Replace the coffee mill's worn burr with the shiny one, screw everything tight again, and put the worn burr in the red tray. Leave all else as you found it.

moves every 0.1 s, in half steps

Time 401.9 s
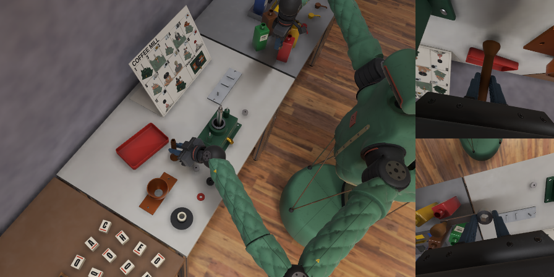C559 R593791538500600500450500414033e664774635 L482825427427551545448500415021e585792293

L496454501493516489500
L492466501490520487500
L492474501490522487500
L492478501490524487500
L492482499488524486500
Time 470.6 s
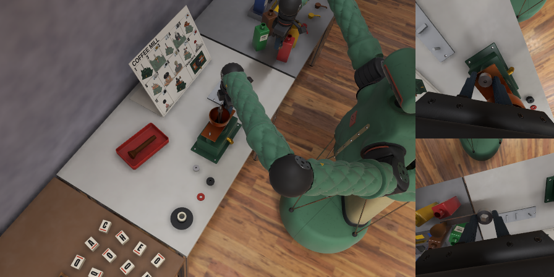C559 R593791538500600500450500414033e664773635 L538817469500600500526500403036e574728352

L502496498
L500496498500490500500
L502496498500472500500
L502496498502452500500e504484519
L502496498502436500500
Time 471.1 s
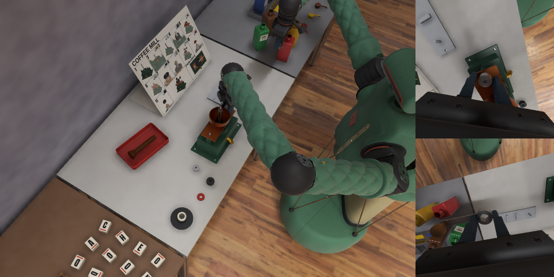C559 R593791538500600500450500414033e664773635 L538816469500600500544500410036e575725353

L502496498500426500500e513472528
L502498498500418500500
L502498498500412500500e518464535
L501498496500410500500
L501496496500414502500e521464537
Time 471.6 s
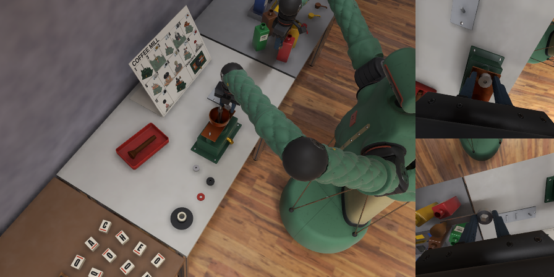C559 R593791538500600500450500414033e664773635 L538816469500600500594500467036e582715359

L502496498500420502500
L502496498500428500500e518472537
L502496498502444500500
L500498498502464500500
L501498496500484500500
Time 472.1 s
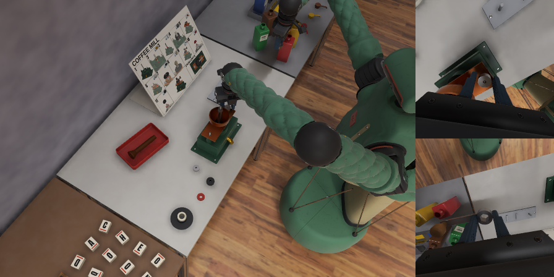C559 R593791538500600500450500414033e664773635 L538816469500600500597500524036e588707365

Le494500517
hold
hold
L502496498500500500464
hold
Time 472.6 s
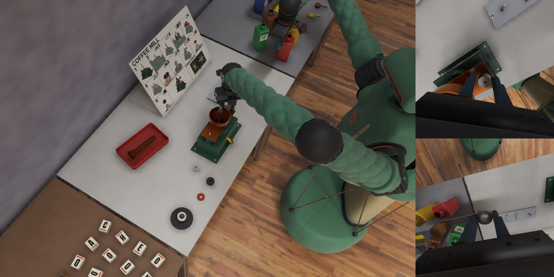C559 R593791538500600500450500414033e664773635 L538816469500600500597500526028e589705366

L502498496
hold
hold
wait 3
L502500496500510500500
L501500496500528500500
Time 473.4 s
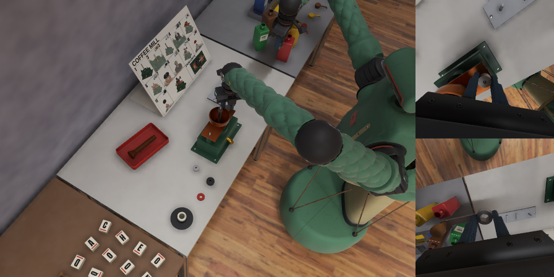C559 R593791538500600500450500414033e664773635 L538816469500600500598500520026e588706366

L501500496500548500500
L501500496500564500500e466542486
L501500496500576500500
L500500498500586500500e460550481
L500500498500590500500
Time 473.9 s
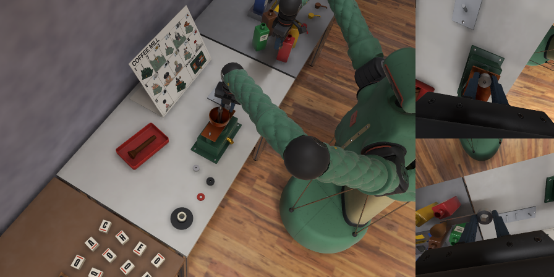C559 R593791538500600500450500414033e664773635 L538816469500600500590500456026e582715359

L500500498500590500500e462552483
L498500498500588500500
L498500498500580500500e469548488
L498500498500572500500
L498500498500558500500
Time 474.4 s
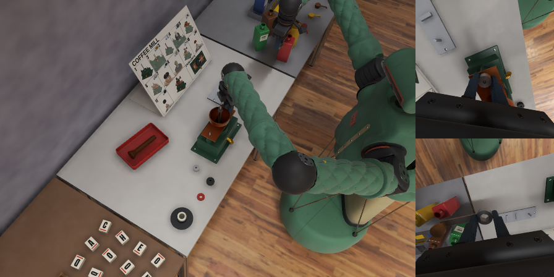C559 R593791538500600500450500414033e664774635 L539816469500600500542500409026e575726353

L498500498500538500500e482524502
L498500498500518500500
L498500498500506500500
hold
hold
L498500500500500500514
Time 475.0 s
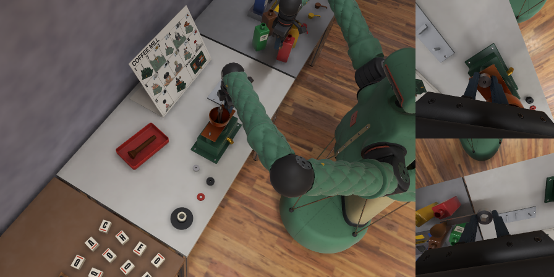C559 R593791538500600500450500414033e664773635 L539816469500600500526500403026e574728352

L498500500500500500510
hold
hold
hold
hold
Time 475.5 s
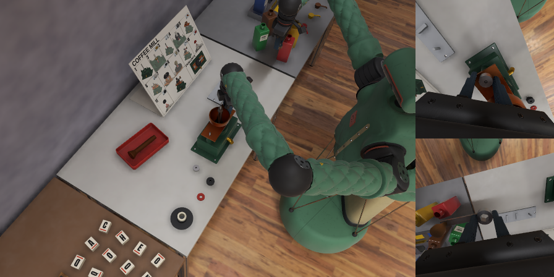C559 R593791538500600500450500414033e664773635 L538817470500600500526500403036e574728352

hold
hold
hold
L502496496
L502494496500490500500
L502496498500472500500
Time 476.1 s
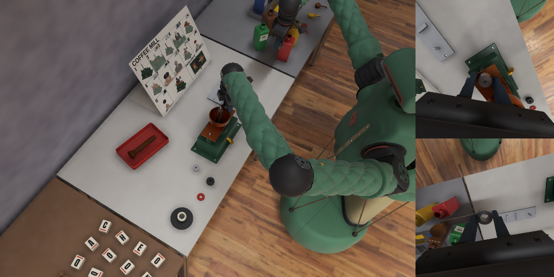C559 R593791538500600500450500414033e664773635 L538817469500600500526500404036e574728352

L502498498500452502500e506484519
L502498498502438502500
L502496498502424500500e513470526
L500496498500416500500
L500496498500412500500e518464537
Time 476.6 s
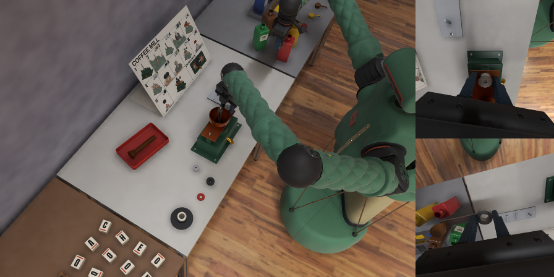C559 R593791538500600500450500414033e664773635 L538816469500600500578500438036e579719356

L502498496500412500500
L502496496500414500500e521466537
L502496496500420500500
L500496498502430502500
L502496498500444502500e512478534
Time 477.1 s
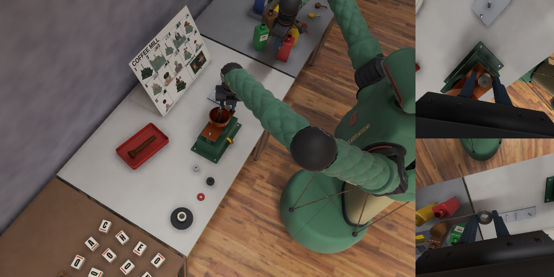C559 R593791538500600500450500414033e664773635 L538816469500600500600500503036e586709363

L502498498500464500500
L502498498500484500500
hold
hold
hold
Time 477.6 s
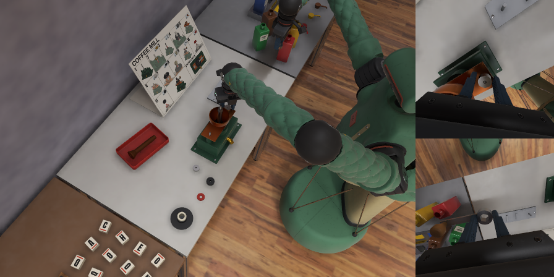C559 R593791538500600500450500414033e664773635 L538817469499600500597501526036e588706366

L502496498500500500464
hold
hold
hold
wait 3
L500498498e493506511
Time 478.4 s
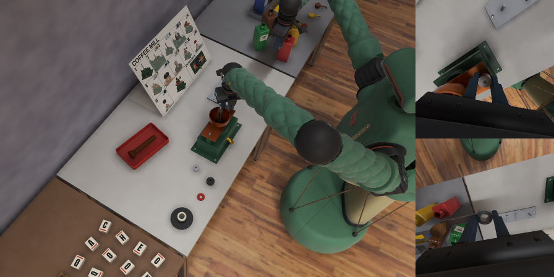C559 R593791538500600500450500414033e664773635 L538816469500600499597501526026e588706366

L500500498502510500500
L500500498502528500500
L500500498500548500500e471532488
L500500498500564500500
L500500498500576500500e460546479
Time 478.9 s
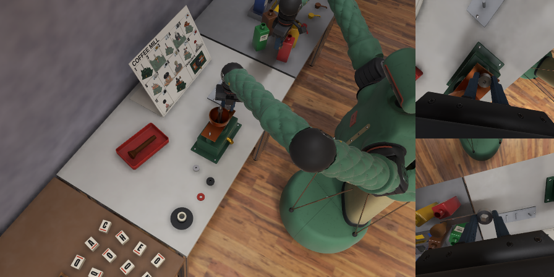C559 R593791538500600500450500414033e664773635 L538816469499600500599500487026e585710362

L500500498500586500500
L500500498500588500500e460552479
L500500498500590500500
L500500498500590500500e466552486
L498500498500582500500
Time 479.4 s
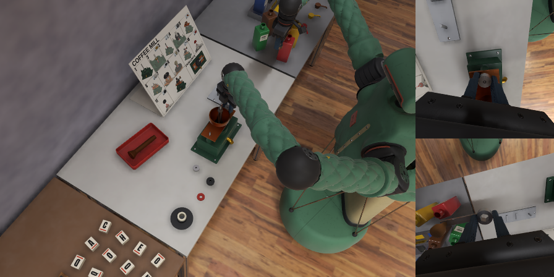C559 R593791538500600500450500414033e664773635 L538817469499600500559500419026e577722355

L498500498500572500500e473542492
L498500498500560500500
L498500498500538500500
hold
L498500500500506500500
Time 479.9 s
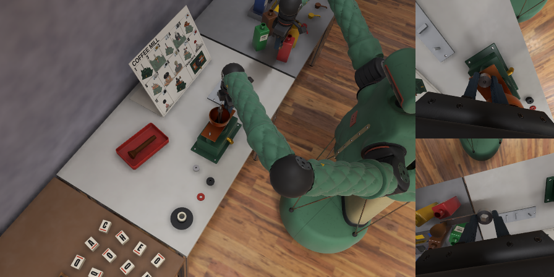C559 R593791538500600500450500414033e664773635 L539817469499600500526500404026e574728352

hold
hold
L498500498500500500514
L498500498500500500510
hold
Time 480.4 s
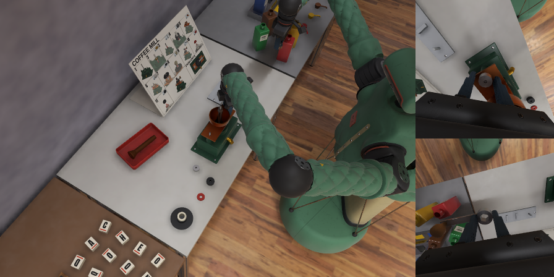C559 R593791538500600500450500414033e664774635 L538817469500600500525500403040e574728352

hold
hold
hold
hold
hold
hold
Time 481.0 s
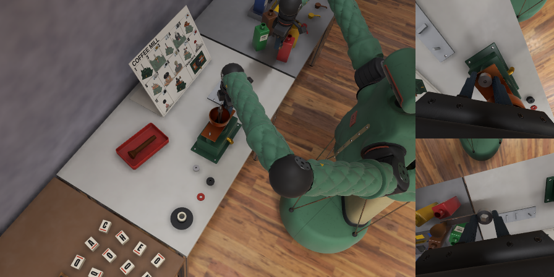C559 R593791538500600500450500414033e664773635 L538817469500600500525500403036e574728352

L502496498
L502494498500490500500
L502494498500472500500e500490516
L502496498500452500500
L502496498500436500500e509478523
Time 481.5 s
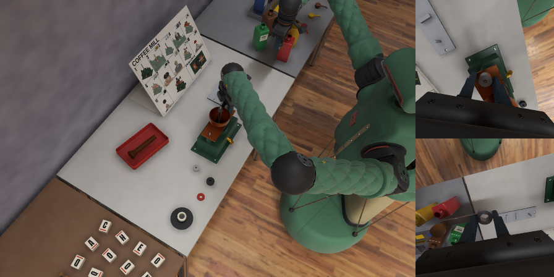C559 R593791538500600500450500414033e664773635 L538816469500600500539500408036e575725353

L502498498500424500500
L500496498502416500500e516466530
L500496498502412500500
L502496496500410500500
L502498496500414500500e521466539
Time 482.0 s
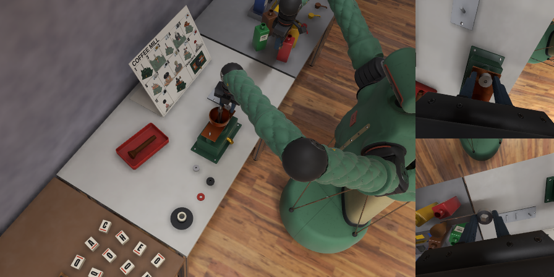C559 R593791538500600500450500414033e664773635 L538816469500600500594500467036e581715359

L502498498500420502500
L502496498500430502500
L502496498500442500500e512478534
L501496496500462500500
L502498496500482500500
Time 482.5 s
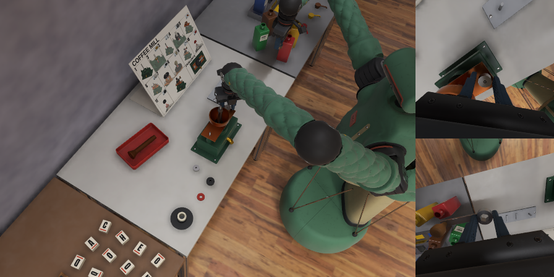C559 R593791538500600500450500414033e664773635 L538816469500600500597500524036e588706366

L502498498
hold
hold
L502498498500502500464
hold
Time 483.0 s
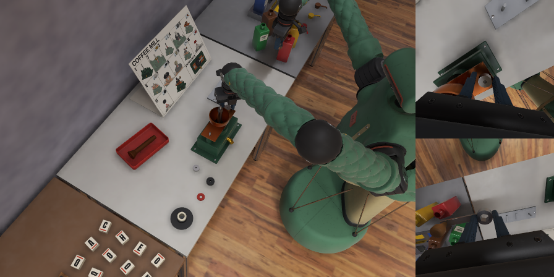C559 R593791538500600500450500414033e664773635 L538817469500600500597500526028e588706366

hold
hold
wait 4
L500500498502510500500
L500500498500528500500
L500500498500546500500e473530492
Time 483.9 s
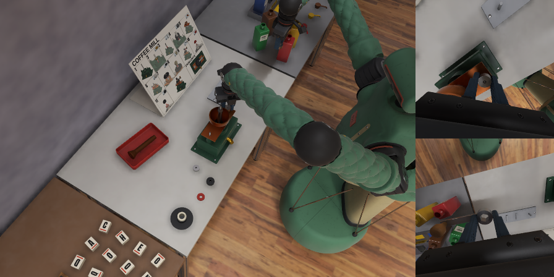C559 R593791538500600500450500414033e664773635 L538817469500600500599500517026e587707365

L500500498502564500500
L500500498502576500500e462546479
L500500498500586500500
L500500498500590500500e460554479
L500500498502590500500
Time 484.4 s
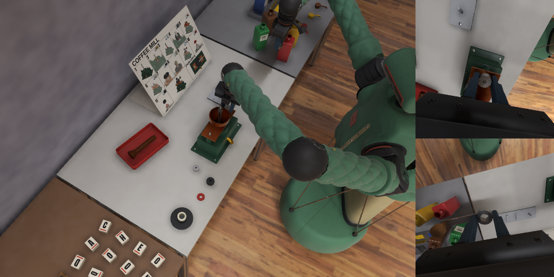C559 R593791538500600500450500414033e664773635 L538817469500600500586500448026e580717358

L500500498500586500500e464552483
L498500498500582500500e469546490
L498500498500574500500
L498500498500558500500
L498500498500540500500
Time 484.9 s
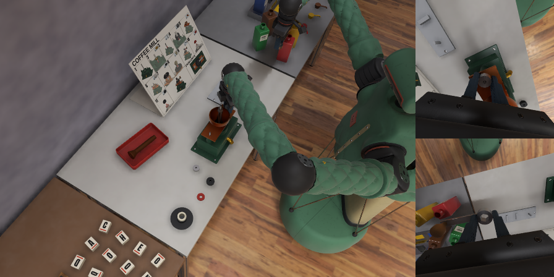C559 R593791538500600500450500414033e664774635 L539817469499600500533500406026e574727352

L498500498500518500500
hold
hold
L498500498500500500515
L498500498500500500510
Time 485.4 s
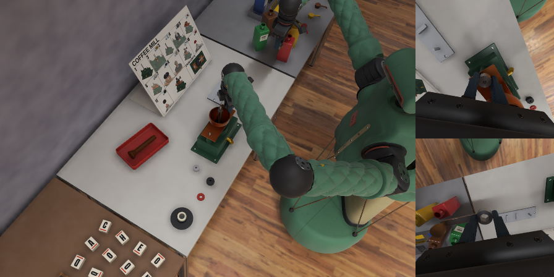C559 R593791538500600500450500414033e664774635 L538817469500600500526500403030e574728352

hold
hold
hold
hold
hold
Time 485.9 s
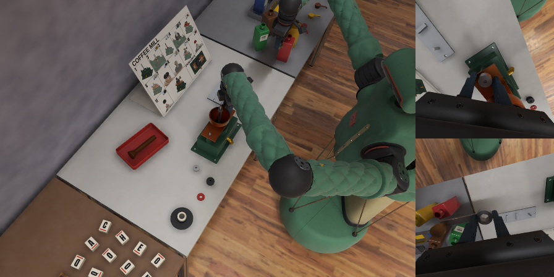C559 R593791538500600500450500414033e664773635 L538817469500600500526500403036e574729352

L502496498e495502511
L502496498500496500500
L502496498500482500500
L502498498500464500500
L502496498502444500500e505480521
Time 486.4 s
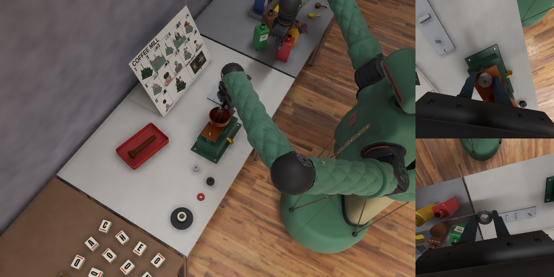C559 R593791538500600500450500414033e664773635 L538817469500600500543500410036e575726353

L502496498502430500500
L500496498500420500500e514468530
L502500498500414500500
L502496498500410500500e520464535
L502496496500410500500
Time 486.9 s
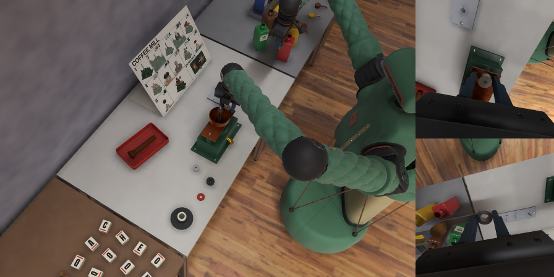C559 R593791538500600500450500414033e664773635 L538817469500600500591500459036e581716359

L502496498500418502500e519466539
L502496498500424502500
L500496498500438500500e516476534
L501498496502452500500
L502496496502474500500
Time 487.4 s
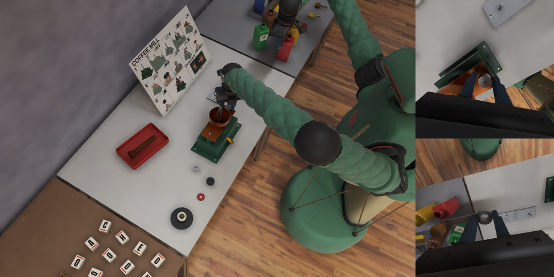C559 R593791538500600500450500414033e664773635 L538817469499600500597500524036e588707365

L502498498500490500500
hold
hold
L502496498500502500464
hold
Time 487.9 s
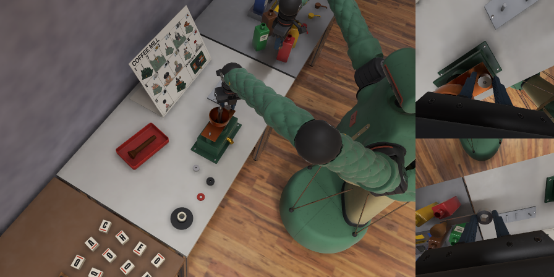C559 R593791538500600500450500414033e664773635 L538817469500600500597500526028e588706366

hold
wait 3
L502498496500502500500
L502498496500518500500
L502498496500538500500e476524495
L501498496500556500500
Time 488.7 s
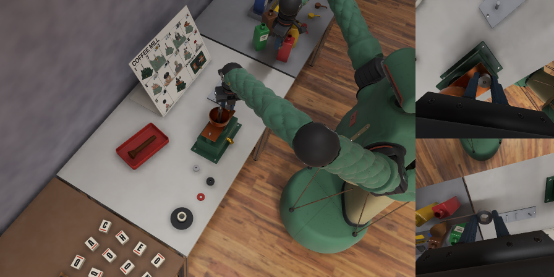C559 R593791538500600500450500414033e664773635 L538817469500600500599500512026e587708364

L500498498500570500500
L500498498500580500500e462548479
L500496498502588500500
L500496498500590500500e462552479
L500496498500588500500
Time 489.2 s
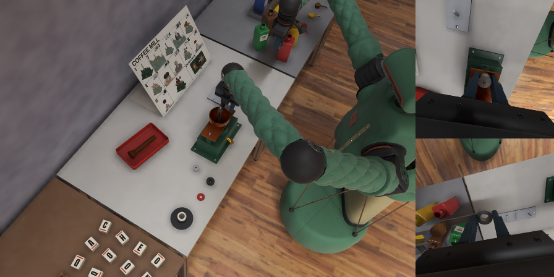C559 R593791538500600500450500414033e664773635 L538817469499600500581500441026e579719357

L498496498500584500500e468548486
L498496498500576500500
L498496498500564500500e476536495
L498496498500550500500
L498496498500528500500
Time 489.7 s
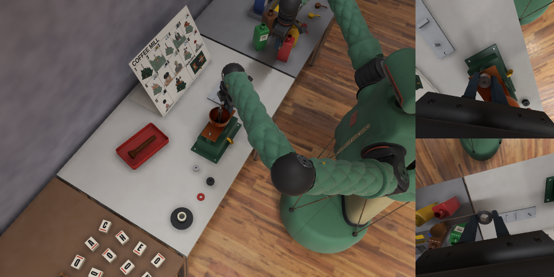C559 R593791538500600500450500414033e664774635 L539817469499600500533500406026e574727352

hold
hold
L498496498500500500514
L498496498500500500510
hold
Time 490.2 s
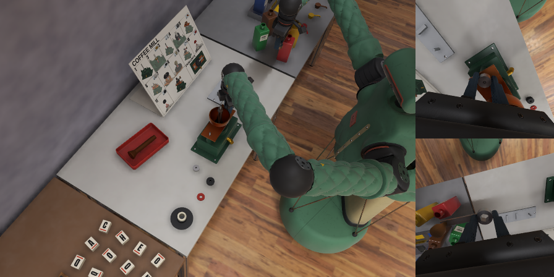C559 R593791538500600500450500414033e664774635 L538817469500600500525500403037e574728352

hold
hold
L502496498
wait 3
L502498498
L502498498500496500500
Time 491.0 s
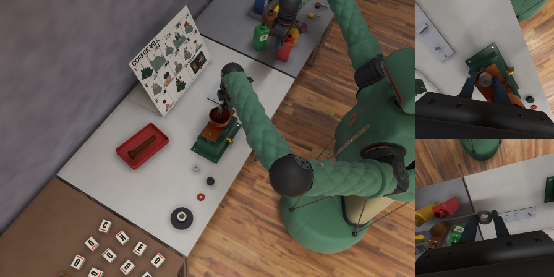C559 R593791538500600500450500414033e664774635 L538817469500600500525500403036e574728352

L502498498500482500500
L502498498500462500500e502488516
L502496498502444500500
L502496498502430500500e511472524
L502496496500420500500
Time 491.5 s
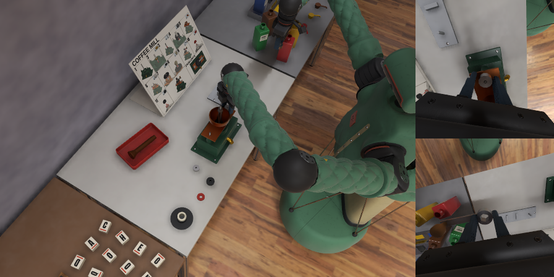C559 R593791538500600500450500414033e664773635 L538817469500600500560500420036e577723354

L502496496500412500500e518464535
L502498498500412500500
L500496498500412500500e519464539
L500496498500416500500
L502496498500422502500
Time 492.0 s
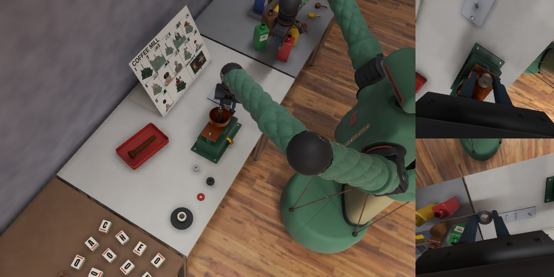C559 R593791538500600500450500414033e664773635 L538817469500600500599500490036e584711362

L502498498500438502500e514476534
L502498496502452500500
L502496496502472500500e505492523
hold
hold
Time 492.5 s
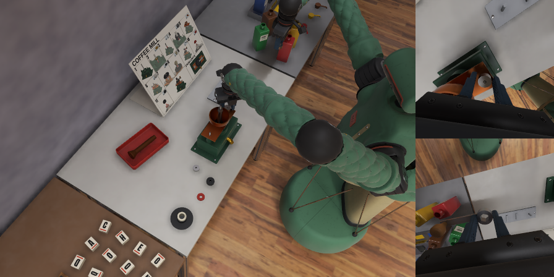C559 R593791538500600500450500414033e664773635 L538817469499600500597500526036e589706366

hold
L500498498500500500464
hold
hold
hold
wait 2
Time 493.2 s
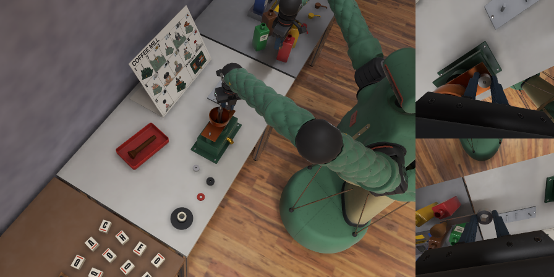C559 R593791538500600500450500414033e664773635 L538817469500600500597500526026e589706366

L502496496500504500500
L502496496500520500500
L502496496500538500500
L501496496500556500500
L500496498500570500500e466542486
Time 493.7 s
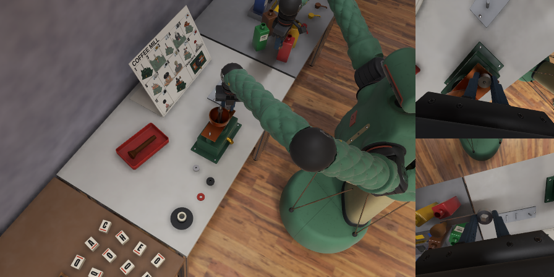C559 R593791538500600500450500414033e664773635 L538817469500600500600500494026e585710362

L500496498500582500500
L500496498500588500500e460550481
L500496498500590500500
L498496498500588500500e464550485
L498496498500584500500
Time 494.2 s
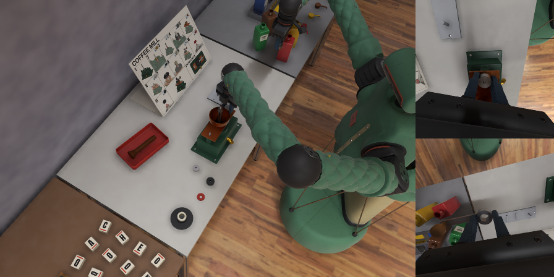C559 R593791538500600500450500414033e664773635 L538817469500600500565500424026e578721355

L498496498500576500500e471544490
L498496498500564500500
L498496498500548500500
L498496498500526500500
hold
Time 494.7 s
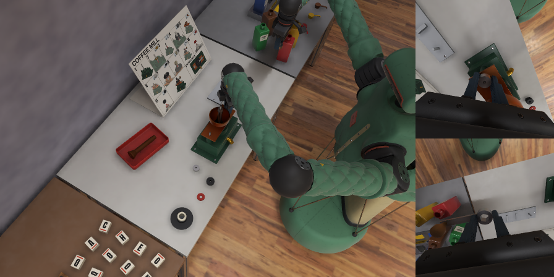C559 R593791538500600500450500414033e664773635 L539817469500600500526500403026e574728352

L498496500500502500500
hold
hold
L498496498500500500515
L498496498500500502510
hold
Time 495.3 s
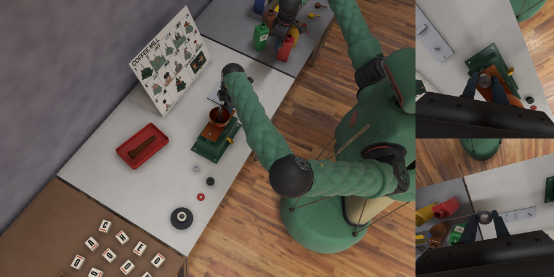C559 R593791538500600500450500414033e664773635 L538817469500600500525500403040e574729352

hold
hold
L502496498
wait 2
L502498498
hold
